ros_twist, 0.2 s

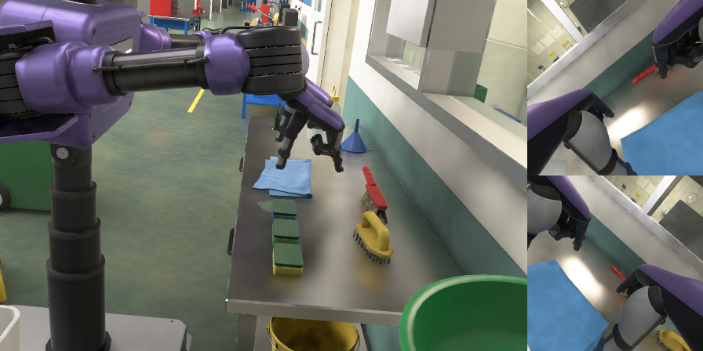R 707 80 963, -2 0 -100, 98 18 -2, 110, tips 26 -12 217, 26 172 220, 11 76 130, -17 70 117, -38 68 105. L 712 338 962, -2 0 -100, -100 3 2, 109, tips 27 12 217, 26 -171 221, 11 -76 130, -17 -70 116, -37 -69 104. Camera 522 -1350 1462, 3 93 -36, 100 0 9

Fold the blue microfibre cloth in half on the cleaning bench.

right_twist: {linear: {x: -0.042, y: 0.015, z: -0.004}, angular: {x: 0.00, y: -0.02, z: 0.35}}
right_gripper: {position: 0.094}
right_thumb: {thumb_x: 0.001, thumb_y: 0.030, thumb_z: -0.001}
right_index: {index_x: 0.002, index_y: -0.019, index_z: -0.001}
right_middle: {middle_x: 0.000, middle_y: 0.000, middle_z: 0.000}
right_ring: {ring_x: 0.000, ring_y: 0.000, ring_z: 0.000}
right_little: {little_x: 0.000, little_y: 0.000, little_z: 0.000}
left_twist: {linear: {x: -0.023, y: 0.016, z: -0.009}, angular: {x: 0.00, y: -0.02, z: -0.02}}
left_gripper: {position: 0.094}
left_thumb: {thumb_x: 0.001, thumb_y: -0.029, thumb_z: 0.000}
left_index: {index_x: 0.000, index_y: 0.017, index_z: 0.000}
left_middle: {middle_x: 0.000, middle_y: 0.000, middle_z: 0.000}
left_ring: {ring_x: 0.000, ring_y: 0.000, ring_z: 0.000}
left_little: {little_x: 0.000, little_y: 0.000, little_z: 0.000}
